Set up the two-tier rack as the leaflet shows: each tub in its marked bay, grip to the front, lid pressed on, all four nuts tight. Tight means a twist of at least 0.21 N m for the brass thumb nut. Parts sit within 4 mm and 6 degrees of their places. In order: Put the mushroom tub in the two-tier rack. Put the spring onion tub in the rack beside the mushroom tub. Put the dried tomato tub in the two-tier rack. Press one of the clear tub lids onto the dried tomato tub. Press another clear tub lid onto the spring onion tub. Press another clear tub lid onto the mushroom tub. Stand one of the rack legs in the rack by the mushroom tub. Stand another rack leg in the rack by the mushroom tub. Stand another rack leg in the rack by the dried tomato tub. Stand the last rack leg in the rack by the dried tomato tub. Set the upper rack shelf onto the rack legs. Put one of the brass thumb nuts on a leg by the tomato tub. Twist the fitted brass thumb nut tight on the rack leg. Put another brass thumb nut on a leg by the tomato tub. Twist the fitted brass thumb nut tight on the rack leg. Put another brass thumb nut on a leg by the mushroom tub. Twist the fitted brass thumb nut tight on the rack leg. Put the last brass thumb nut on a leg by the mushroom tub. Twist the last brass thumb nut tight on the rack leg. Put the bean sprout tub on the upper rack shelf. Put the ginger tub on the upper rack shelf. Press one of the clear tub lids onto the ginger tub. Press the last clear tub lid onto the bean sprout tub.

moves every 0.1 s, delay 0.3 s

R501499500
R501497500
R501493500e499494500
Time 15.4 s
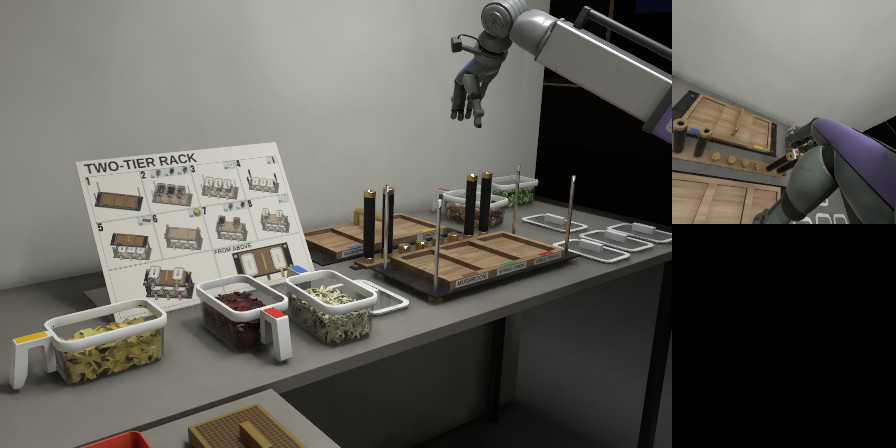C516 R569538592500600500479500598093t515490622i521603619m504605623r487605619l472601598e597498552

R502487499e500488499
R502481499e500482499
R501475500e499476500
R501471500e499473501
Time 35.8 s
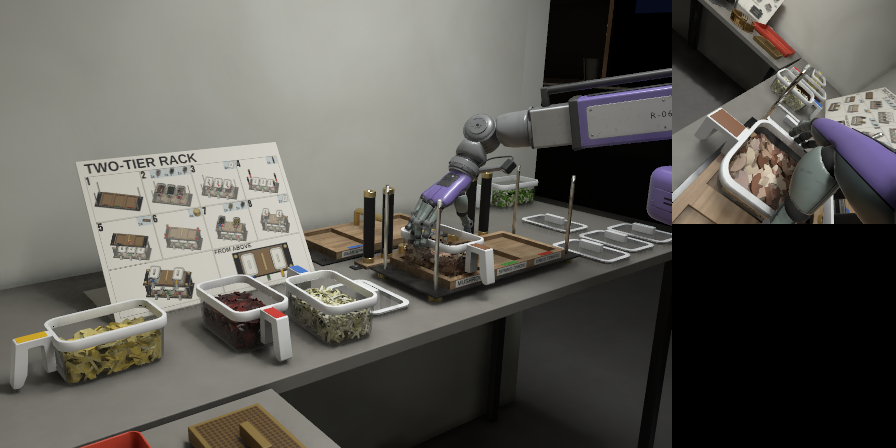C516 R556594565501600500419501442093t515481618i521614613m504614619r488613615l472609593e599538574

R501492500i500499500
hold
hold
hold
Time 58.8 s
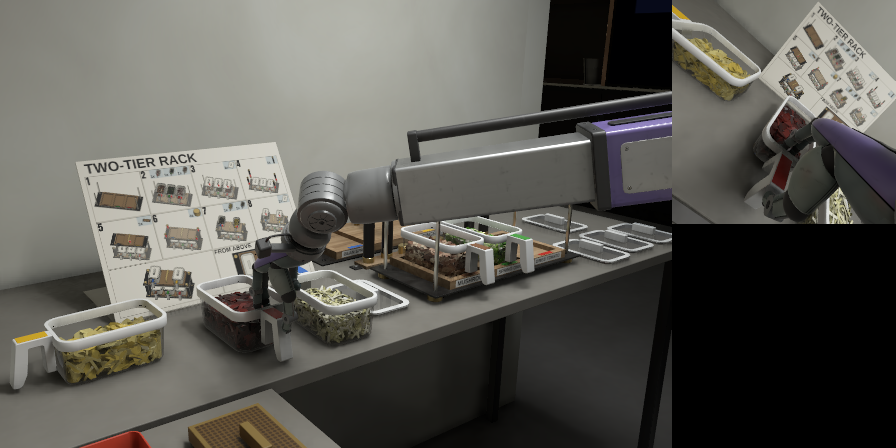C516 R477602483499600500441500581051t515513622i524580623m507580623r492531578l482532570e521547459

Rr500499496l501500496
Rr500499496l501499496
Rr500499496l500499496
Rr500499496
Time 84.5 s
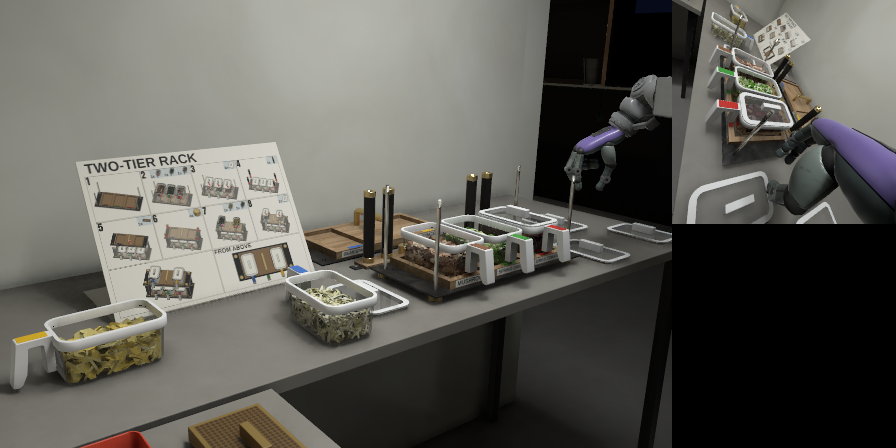C516 R645579611499600501400499509031t515525622i524571623m506571623r491532578l482532570e673529587

R506522501500481500500
R505522500500480499500
R505522500500480499500
R505521501499481500500
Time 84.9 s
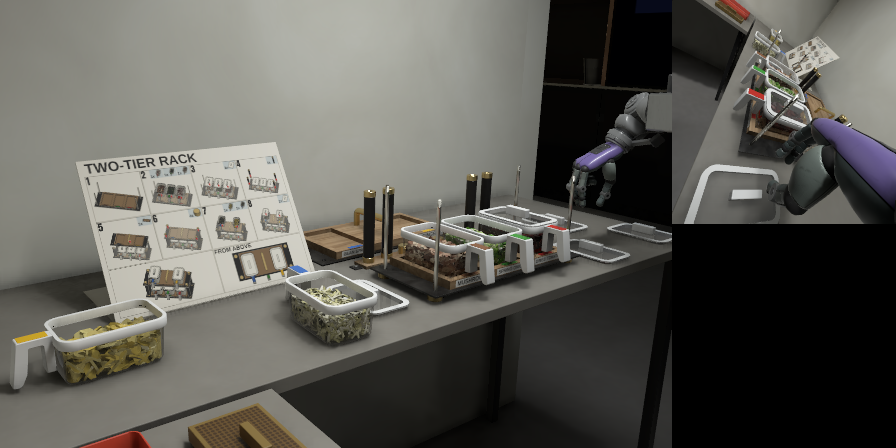C516 R647589611499600501402499481031t515525622i524571623m506571623r491532578l482532570e673537596

R505521501499481500500
R505520501500483500500
R503512500500489500500
hold
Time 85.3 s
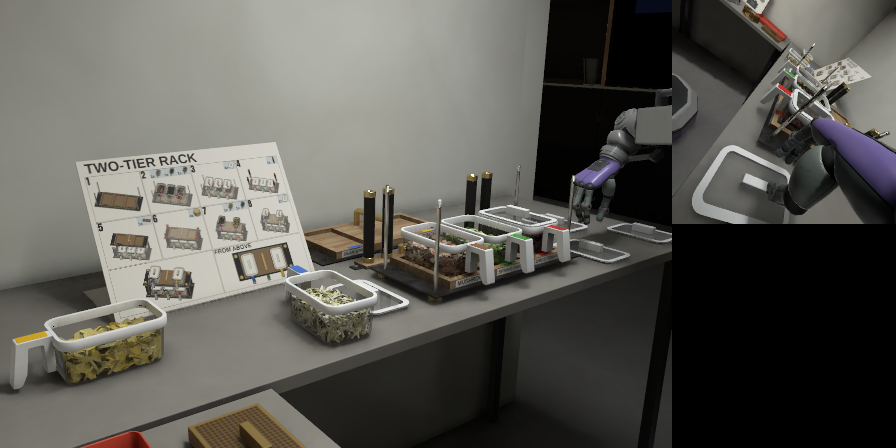C516 R649598612499600500411499454031t515525622i524571623m506571623r491532578l482532570e671546604

hold
hold
hold
hold
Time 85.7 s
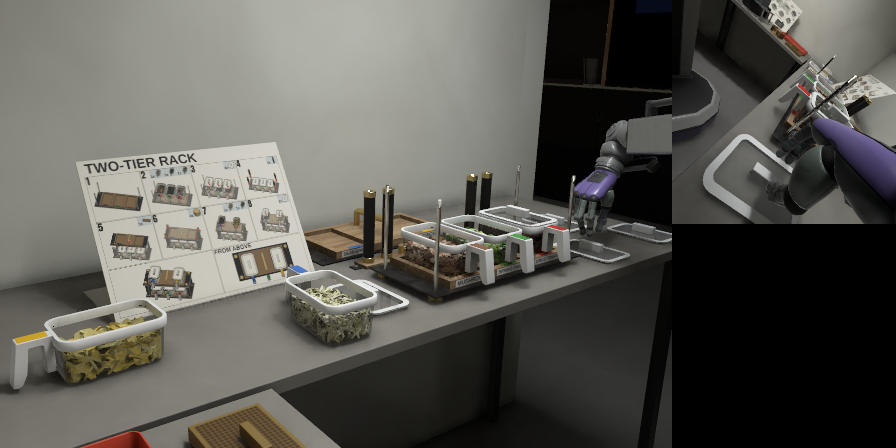C516 R650603612499600499418499442031t515525622i524571623m506571623r491532578l482532570e670549606

R501505500
R502511500501500499500
R502514500
R501513500t500502500m500499500
R500513499t500506500i500497500m500495500
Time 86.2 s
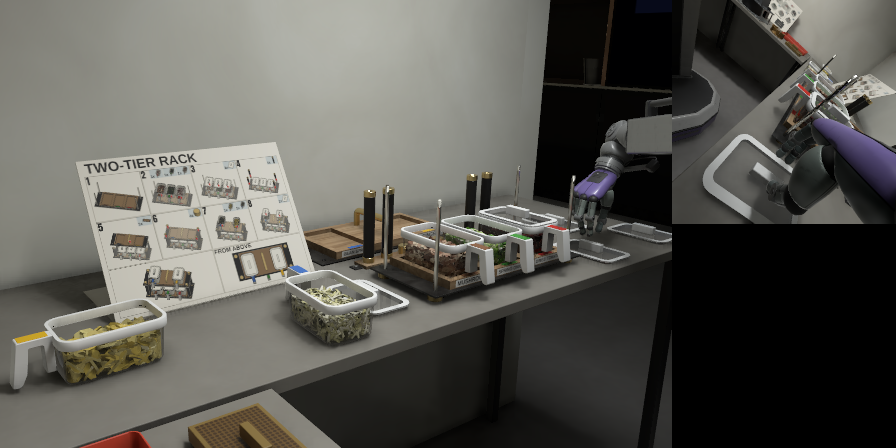C516 R650605612499600499418499443031t515525622i524571623m506571623r491532578l482532570e670551607

R500511499
R501506499t500505500i500496500m500495500
Rt500505500i500496500m500495500
Rt500505500i500496500m500495500
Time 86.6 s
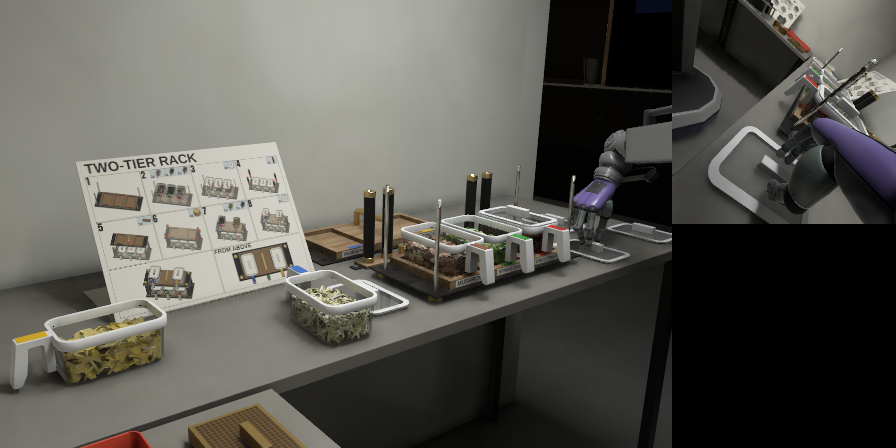C516 R650611612500600500418500443026t515528622i524570623m506569623r491532578l482532570e670556607

R500499499t500505500i500496500m500495500
Rt500504500i500496500m500495500
Rt499504500i500496500m500497500
Rt499499500i500496500m500501500
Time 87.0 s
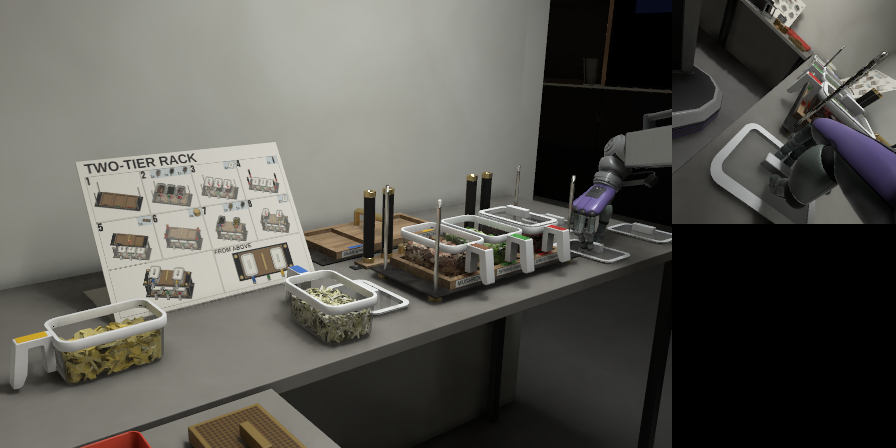C516 R651612612500600500418500443015t516534622i524565623m506563623r491532578l482532570e670556607

Ri500496499
Rt500506498i499498500m500496499
Rt501515494i499496499m500492497r500499497l501500498
Rt503523491i498492498m500489496r500499496l502499496
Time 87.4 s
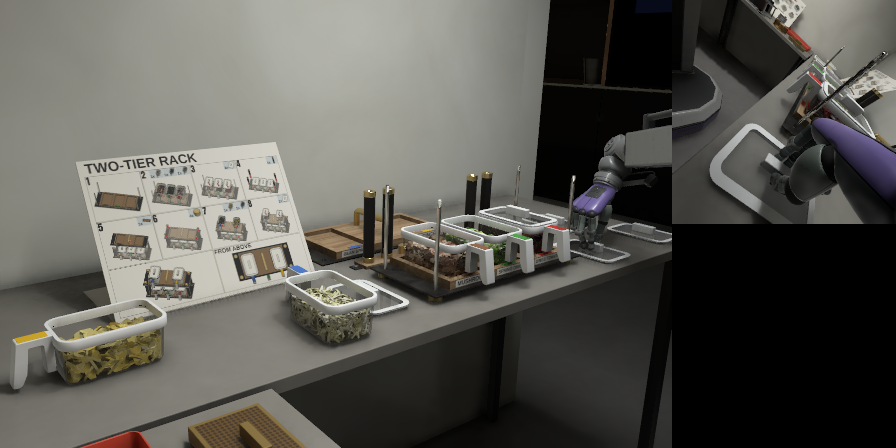C516 R651612612500600500418500443013t515534623i524561623m506562623r491532578l482532570e670556607

Rt503523490i498490497m499488495r500499496
Rm499488495r500499496l502499496
Rr500499496l501499496
Rr500499496l501499496
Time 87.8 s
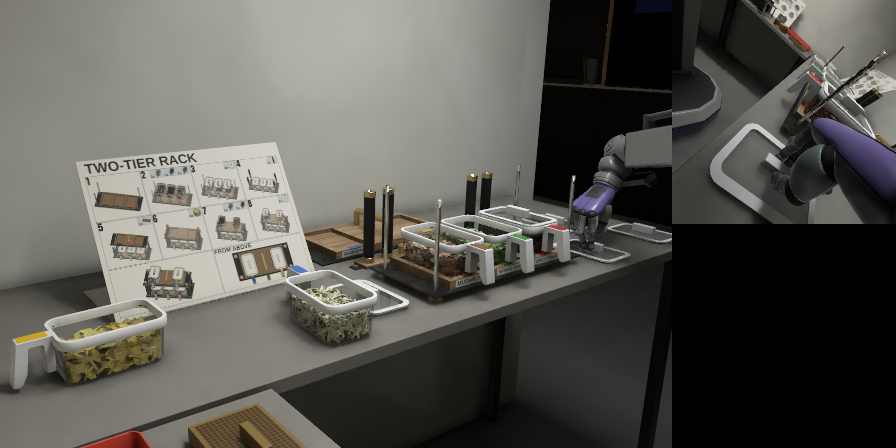C516 R651612612500600500418500443009t515537622i523561622m506560623r491531575l483531567e670556607

Rr500499496l501499496
Rr500499496l501500496
R500493499
R501483499t502521491r500499496
R503474495500504500500r500499496l500500498
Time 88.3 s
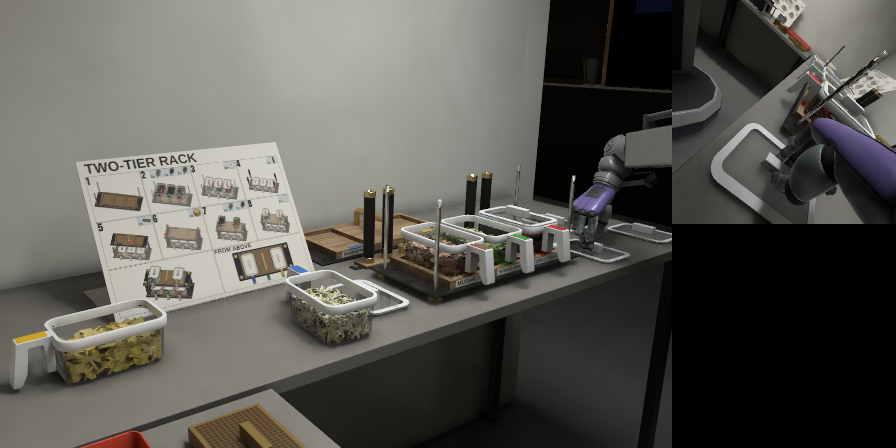C516 R651612612500600500418500443009t515537622i523561622m506560623r492530571l484530561e670556607

R508470487500511500500
R513471480500516500500r500500496l500501499
R515472477500518500500
R514474477500519500500
